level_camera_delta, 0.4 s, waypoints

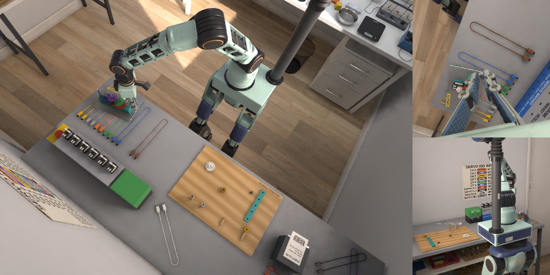R -220 999 586, 1 100 0, 11 0 -99, 13. Base. Camera 1173, 10 91 40, 99 -11 0

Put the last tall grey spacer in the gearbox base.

R425504551500505501496 B500500500
